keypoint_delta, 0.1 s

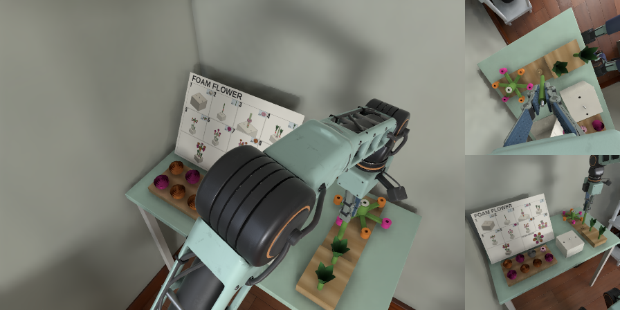R 240 661 420, 0 100 0, -75 0 -67, 12. Base. Camera 842, -4 73 68, 100 6 0

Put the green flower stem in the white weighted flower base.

R454475508485500495511500504 B500500500
